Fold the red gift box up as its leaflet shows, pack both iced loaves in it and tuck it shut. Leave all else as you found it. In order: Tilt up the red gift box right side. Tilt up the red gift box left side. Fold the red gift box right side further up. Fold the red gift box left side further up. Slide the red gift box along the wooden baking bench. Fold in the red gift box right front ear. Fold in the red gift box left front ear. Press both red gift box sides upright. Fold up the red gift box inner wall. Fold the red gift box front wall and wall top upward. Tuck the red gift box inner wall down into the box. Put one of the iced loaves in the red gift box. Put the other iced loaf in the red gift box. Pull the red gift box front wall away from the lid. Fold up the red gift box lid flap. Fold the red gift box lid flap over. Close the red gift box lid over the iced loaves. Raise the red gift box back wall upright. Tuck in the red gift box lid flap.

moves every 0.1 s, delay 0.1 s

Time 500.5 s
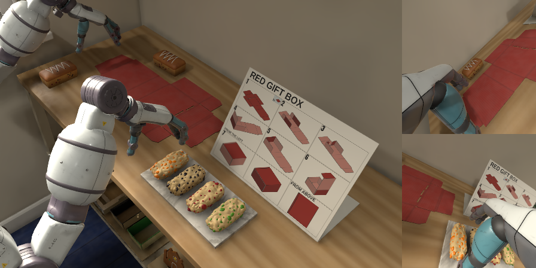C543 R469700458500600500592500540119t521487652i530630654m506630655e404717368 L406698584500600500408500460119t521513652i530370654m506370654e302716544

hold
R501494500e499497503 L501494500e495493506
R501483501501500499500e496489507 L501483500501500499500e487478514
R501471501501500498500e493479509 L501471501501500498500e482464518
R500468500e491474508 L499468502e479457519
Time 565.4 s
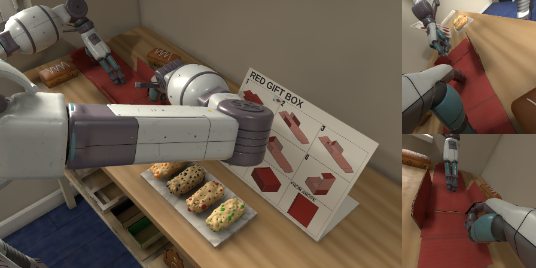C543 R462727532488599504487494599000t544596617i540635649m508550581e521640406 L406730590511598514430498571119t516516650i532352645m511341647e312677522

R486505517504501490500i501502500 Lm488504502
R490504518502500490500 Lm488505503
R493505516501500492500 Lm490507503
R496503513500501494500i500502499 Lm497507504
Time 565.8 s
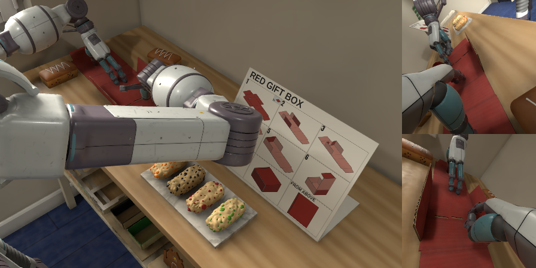C543 R457729538501600509486491599000t544596617i541635650m508550581e516646411 L406730589511598514430497572119t515516650i531351645m500341648e312677522

R499504507 Lm504507503
R505505494499500504500
R512506481498498511500i499502500
R519505475495498514500i499501500
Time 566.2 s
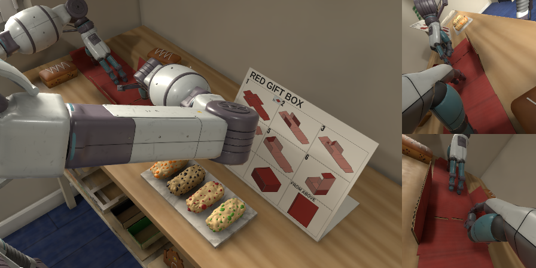C543 R457730537500600509487491599000t544596617i541637649m508550581e515647413 L406730590511598514430498572119t516516650i532351645m499342648e313677522

R520502476493498514500e518476482
R513497476495499509500i500499500e516479481
R505490474497500504500i500499500
R501475478
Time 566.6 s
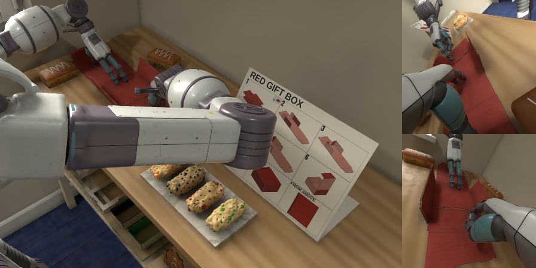C543 R462729526485599503486495599000t544596617i540637650m508550581e522640404 L407730590511598514430498571119t516517650i532352645m500343648e312677522

R503463486
R503472494
hold
hold
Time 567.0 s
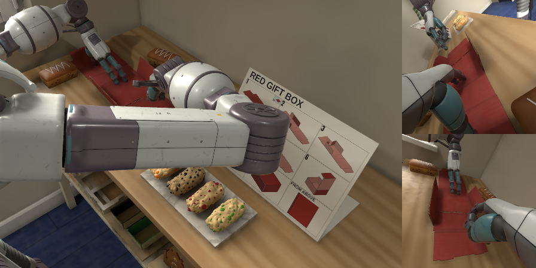C543 R463717520485599502486496599000t544596617i540636650m508550581e527634396 L406730590511598514430498571119t516517650i532352645m500343648e312677522

hold
hold
hold
R488483494500500499500
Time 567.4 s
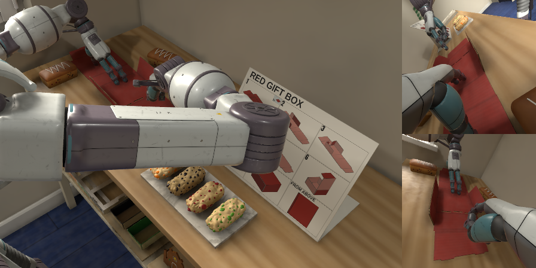C543 R463717520485599502486496599000t544596617i540636650m508550581e527634396 L406730590511598514430498571119t516517650i532352645m500343648e312677522

R474468485499501498500e505488495
R461471477497502493500e501491502 Lm508499500
R452487473495504489500e495502514 Lm512498499
R447497472495505487500e490509525
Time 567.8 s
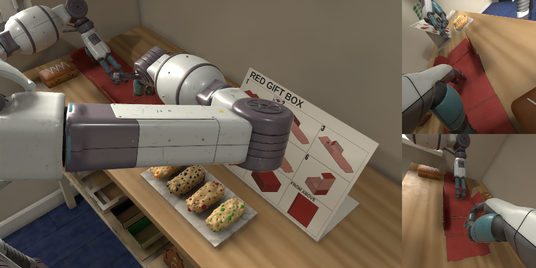C543 R452707512491600500488499599000t544596617i540636650m508550581e528631395 L406730590511598514430498571119t516517650i532352645m503342648e312677522

R448501473495505486500e486511535 Lm512501500
R454508476496504486500e482514539 Lm507504502
R462518482497504487500e479518539 Lm502507504
R479531492498502490500e481520526
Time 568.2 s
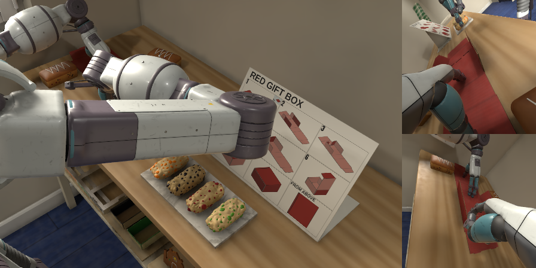C543 R432708500510599496495505600000t544596617i540636650m508550581e522635407 L406730590511598514430498571119t516516650i532351644m512339646e312677522

R495539501500501493500e486521512
R506542506501500494500e490520503
R508541506502500496500e493520499
R510526508e498510496 Lm492505502
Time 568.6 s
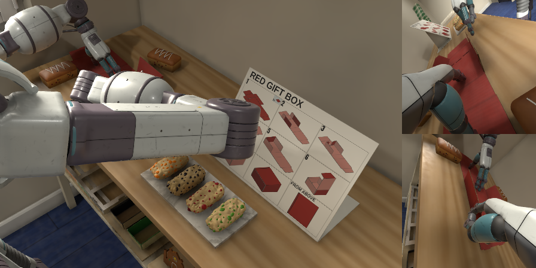C543 R431723500520598496497505600000t544596617i540636650m508550581e516644413 L406730590511598514430498572119t516517650i532351645m512339647e312677522

R513510508502499500500 Lm488507503
R518500510504499503500 Lm489510504
R521502510506499506500 Lm490511505
R521503512507499509500 Lm496511505
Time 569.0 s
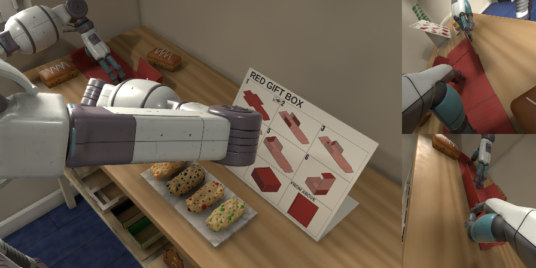C543 R437727503518598500497500600000t544596617i540636650m508550581e517646410 L406730590511598514431497572119t516517650i531351644m501342647e312677522

R520501516507499510500 Lm502510506
R517500521505499511500e508496483
R513501523502499512500e506493492
R509502525500499513500e503492501
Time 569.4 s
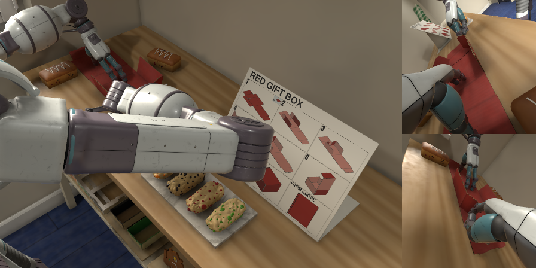C543 R443727509505600509495492600000t544596617i541635650m508550581e521645400 L406730590512598514430498572119t516517650i532352645m499344649e312677522

R505502526498499513500 Lm512497497
R500501528496499512500 Lm512496496
R496500527494499511500i499502499 Lm512495495
R493500524492499509500 Lm510498498
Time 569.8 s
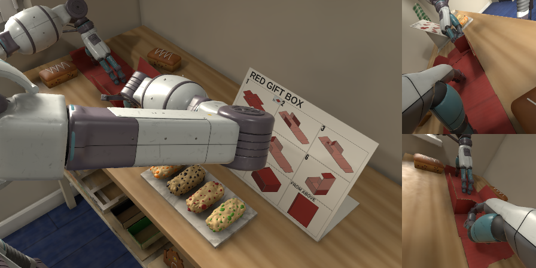C543 R444727519487599504495495600000t544596617i540635650m508550581e522641404 L406730590511598514430497571119t516517650i532351644m509340646e312677522

R491500520491499507500 Lm503501501
R490500516492499505500 Lm496503504
R490500513493499503500i501502500e492488524
R492502509494500502500e493491518 Lm488508506
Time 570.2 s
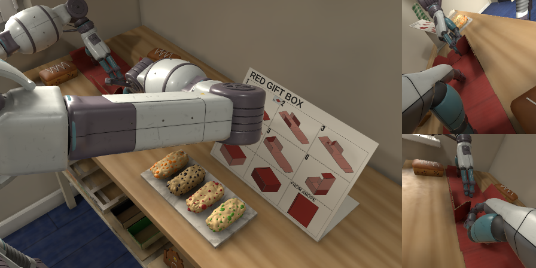C543 R440727526478597493493506600000t544596617i539636649m508550581e519635415 L406730590511598514430497572119t516516650i531351644m513338646e312677522

R496503505497500500500 Lm489512507
R508507495504500498500i501500500 Lm489515507
R517510486510501495500i501501499 Lm492516507
R521510478512502493500 Lm497514505
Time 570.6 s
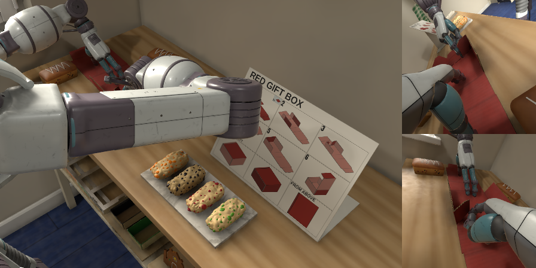C543 R440728525480598493493505600000t544596617i540638649m508550581e517634418 L406730590511598514431498572119t516517650i531351644m501341648e313677522

R520507477511502491500i501500500 Lm503512504
R523502483507501493500i500498501e511506467
R526493491
R523475496
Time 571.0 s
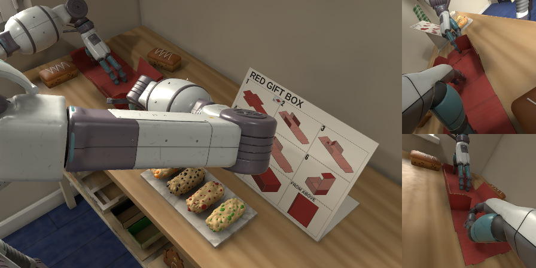C543 R450729517490599507495492600000t544596617i541637649m508550581e522641401 L407730589512598514431498572119t516518650i531352645m500344649e313677522

R515464496
R507473498
R502491500
hold
